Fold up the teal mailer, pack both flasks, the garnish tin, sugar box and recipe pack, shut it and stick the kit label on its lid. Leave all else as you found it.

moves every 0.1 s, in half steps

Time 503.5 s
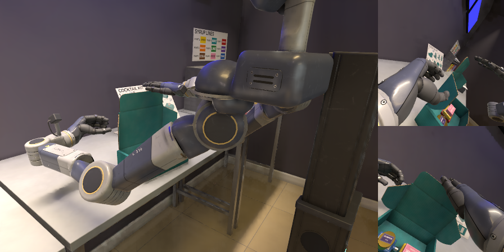C518 R474553483453583531430444545030t556604574i527644597m504653602r482645597l461620589e556580494 L427570461587512548542532415039t515480624i521426625m504426625r488426622l473424609e458574372

R478512522l500500499
R473514523t501500500l500500499
R473516523500500500500l499504496
R478516522
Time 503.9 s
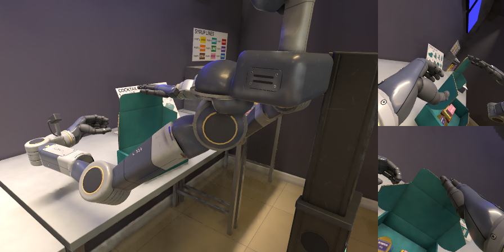C518 R468556488454583531430445545030t557604574i527644597m504653602r482645597l461620589e558581493 L427570461587512548542532415039t515480624i521426625m504426625r488426622l473424609e458574372

R484514514500500500500
R493512509t499500500
R500512502l500500499
R508512497l500501499
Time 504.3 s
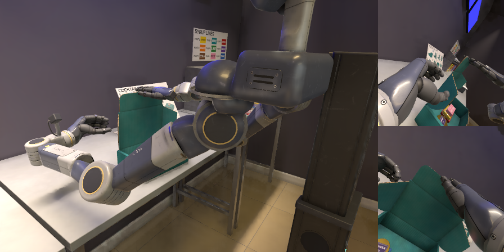C518 R466559489453583531430444545030t556604574i527644597m504653602r482645597l460623585e559583493 L427570461587512548542532415039t515480624i521426625m504426625r488426622l473424609e458574372

R515510490l500500499
R520510484
R522510482i500500499l500497502e510506497
R526512481l499499501
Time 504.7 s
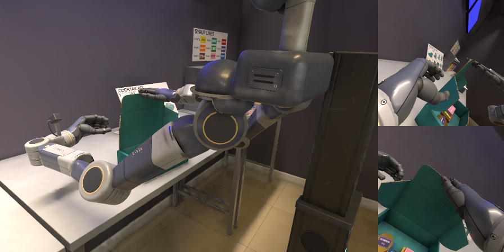C518 R470560486453582532430443544030t556604574i527644596m504653602r482645597l461624584e561584492 L427569461587512548542532415039t515480624i521426625m504426625r488426622l473424609e458574373

R529514477i500499500l500496503
R526514479i500500501l499498500
R518514486l499496503
R511512491l499497501
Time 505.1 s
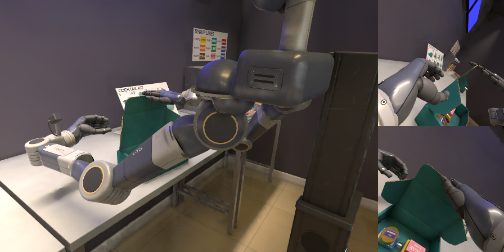C518 R474561482453582532431443544031t556604574i527646595m504653602r482645597l460624582e563587490 L427570461587512548542532415039t515480624i521426625m504426625r488426622l473424609e458574373

R511514491i500498502l499498500
R513516491l499498501
R513518493l500497503
R513522491i500497503l500497504
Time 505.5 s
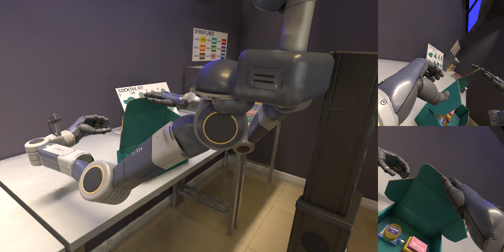C518 R476563480452582532431443544031t556604574i527645594m505654602r483646596l460625580e565589489 L427569461587512548542532415039t515480624i521426625m504426625r488426622l473424609e458574373

R515526490l500496505
R513526491i500497504l500496506
Ri500497503r500498502
Ri500497504r500498503l500495507
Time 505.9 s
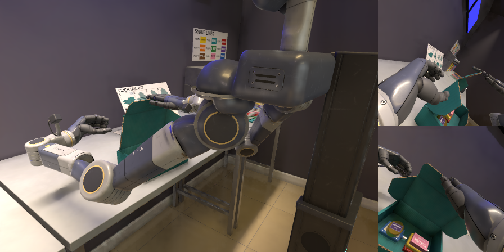C518 R478565479452581533431442543031t556604574i527645595m505654601r483646596l460626581e567591487 L427569461587512548542532415039t515480624i521426625m504426625r488426622l473424609e458574373

Ri500496505r500498503
hold
R502520498i500496505m499499501r500497504l500495507
R509530493493500493500i500496505l500495507
R511534489i500495505l500494507
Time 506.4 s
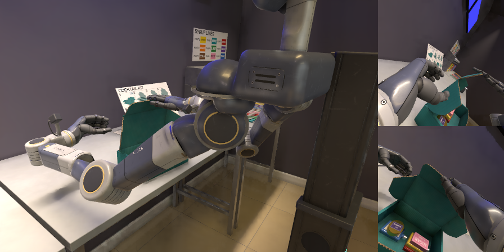C518 R479566478452581533431442543030t556604574i527644596m504653602r482647596l459625582e568592486 L427569461587512548542532415039t515480624i521426625m504426625r488426622l473424609e458573373

R509534491i500495505r500495505l500493508
R509528493493500493500m501500500r500494505l500493507e511508495
R509524493i500499501r500496503l501494506
R509522493r500503497l501495505
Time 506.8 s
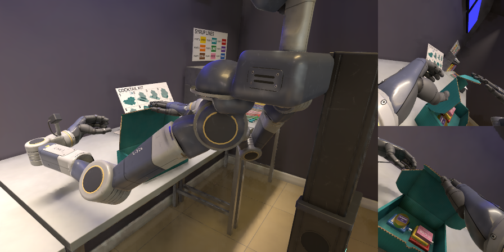C518 R481571476454583531430444545028t556604574i527640600m504653602r482640602l460620588e571595484 L427570461587512548542532415039t515480624i521426625m504426625r488426622l473424609e458574373

R509522493i500503497
R509526495r500504496l501497503
R506528497i500503497l501498503
R504526498l501498503 L502500500
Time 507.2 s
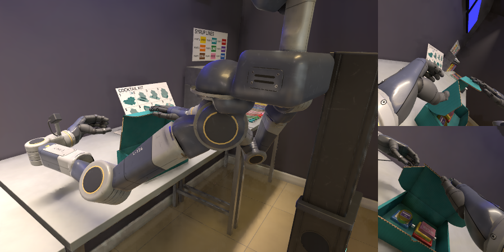C518 R482575475454583531430445545029t556604574i527643597m505653602r482645598l460621587e576598480 L427569461587512548542532415039t515480624i521426625m504426625r488426622l473424609e458574373

R502524496l501498503
R502522496l501499501
R502520498l501498502
R502518500l501498502
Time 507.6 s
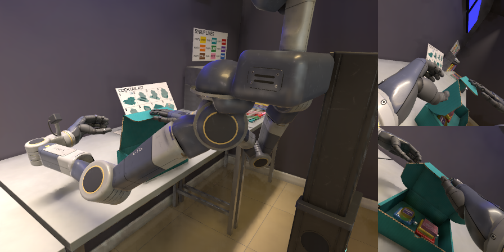C518 R482579474454583531430445545030t556604574i527644596m505654601r482645597l460621588e579600477 L427570461587512548542532415039t515480624i521426625m504426625r488426622l473424609e458574373

R502518500
R500518500r500499501e510502499
R500516500m499498502l501500499
R500516500m499497503l501501498
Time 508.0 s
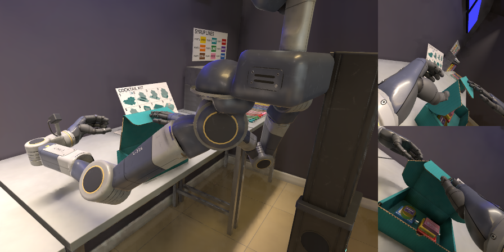C518 R482581475454583531430444545031t556604574i527644596m505656599r482646596l461619590e581601476 L427570461587512548542532415039t515480624i521426625m504426625r488426622l473424609e458574373

R500516500m499497504r500498502l500501497
R500514500m499497504r500497503l500502496
Rm500496505l499502495
Rm500494507l499503494
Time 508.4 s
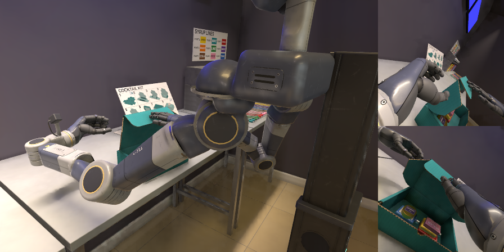C518 R482583475453583531430444545032t556604574i527644596m504657598r482647595l461620589e583601475 L427570461587512548542532415039t515480624i521426625m504426625r488426622l473424609e458574373

Ri500499501r501497504l499502496
Rm500494508l499502498
Rm500493508
Rm501493508r501496506
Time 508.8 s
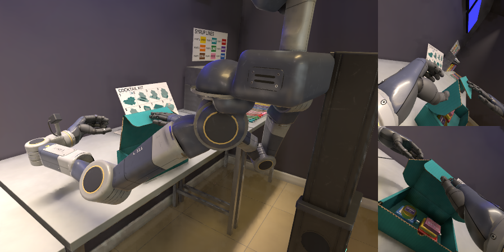C518 R482583475453583531430444545031t556604574i526643597m504656598r482646595l460623584e583601475 L427570461587512548542532415039t515480624i521426625m504426625r488426622l473424609e458574373

Rr501495506l500500501
Rm501492509r501496505
Rm501491510r501495505
Rr501496504
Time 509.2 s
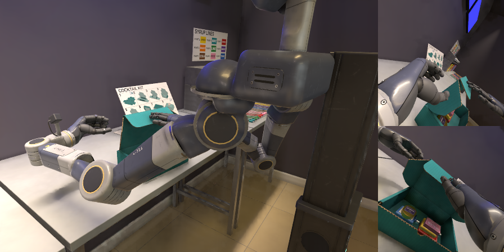C518 R482583475453583531431444545031t556604574i526643597m504655600r482645597l460623585e583601475 L427570461587512548542532415039t515480624i521426625m504426625r488426622l473424609e458574373

Rm500491510
Rm500491510
R502506500
R504494500
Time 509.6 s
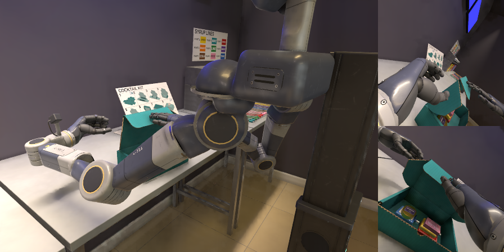C518 R482582475453583531431444545030t556604574i526643597m504654601r483644599l460623585e583601475 L427570461587512548542532415039t515480624i521426625m504426625r488426622l473424609e458574373

R508476501m501492508
R515456506r500499501
R525442515496500498500m500493507
R535442532490496501500m498495504r499502498
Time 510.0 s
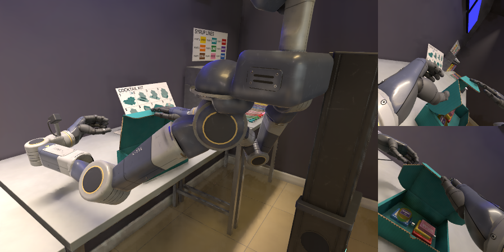C518 R484574476454584530430445545027t556604574i526643597m506648608r483642600l460623585e577598480 L427570461587512548542532415039t515480624i521426625m504426625r488426622l473424609e458574373

R539454544483490504500m498496503r499503497e523490527
R541468553479486506500m499500499
R538480558477484508500m499503497
R534488560475484507500m500507493
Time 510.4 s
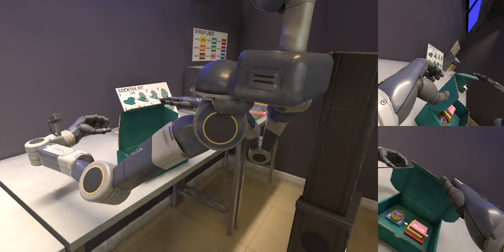C518 R492566487449585513427449546026t556604574i526643597m504646608r482645598l460623585e585597483 L427570461587512548542532415039t515480624i521426625m504426625r488426622l473424609e458574372

R532490560475484509500m500507494
R532490556475482509500
R530492554475482509500
R525494551475482507500
